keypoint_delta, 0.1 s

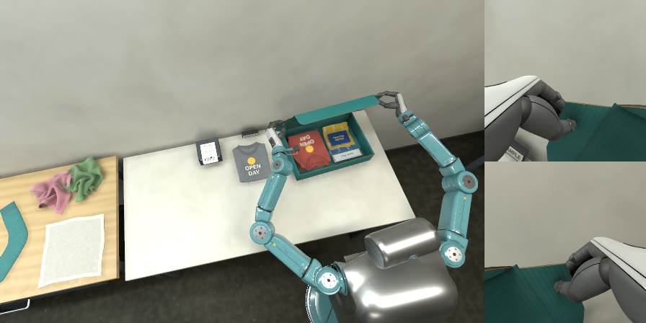R 573 1080 817, -83 30 47, 41 -25 88, 1, tips 15 39 123, 21 53 123, 4 57 125. L 122 1080 691, 46 29 84, 81 25 -53, 1, tips 15 -39 123, 21 -53 123, 4 -57 125. Base. Camera 1344, -5 90 42, 100 5 0

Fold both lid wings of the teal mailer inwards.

R498504491508494519506497510t502515495i499494497m500493497 L508504493484495512490498505t502484494i499507497m500508497 B500500500
